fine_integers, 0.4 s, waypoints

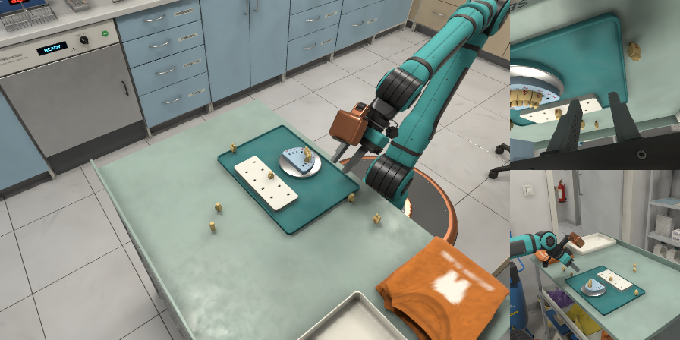R 410 -20 90, 60 -14 -79, 21 98 -1, 33. Camera 1004 286 732, -47 -50 -72, -72 69 -1
40973,-1977,9030,2561,24732,-1018,3328

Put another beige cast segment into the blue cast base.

41532,1609,8633,-3370,24525,1178,3328
